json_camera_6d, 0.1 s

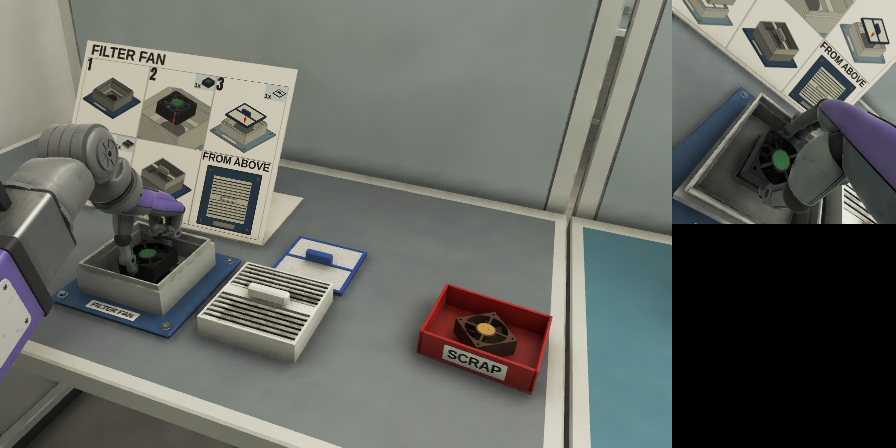R -276 42 826, -6 87 49, 36 -44 82, 54, tips 15 11 123, 24 80 123, 6 80 123, -8 29 64, -17 31 57. Base. Camera 514, 5 -86 -50
{"arm": {"position": [-0.276, 0.042, 0.826], "rotation": [-0.931, -0.229, 0.284, 0.359, -0.442, 0.822], "gripper": 0.054, "thumb": [0.015, 0.011, 0.123], "index": [0.024, 0.080, 0.123], "middle": [0.006, 0.080, 0.123], "ring": [-0.008, 0.029, 0.064], "little": [-0.017, 0.031, 0.057]}, "base": [0.000, 0.000, 0.000]}

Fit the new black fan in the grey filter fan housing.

{"arm": {"position": [-0.276, 0.046, 0.828], "rotation": [-0.928, -0.232, 0.291, 0.367, -0.440, 0.820], "gripper": 0.039, "thumb": [0.017, 0.046, 0.113], "index": [0.022, 0.059, 0.120], "middle": [0.006, 0.061, 0.118], "ring": [-0.008, 0.028, 0.063], "little": [-0.016, 0.031, 0.058]}, "base": [0.000, 0.000, 0.000]}
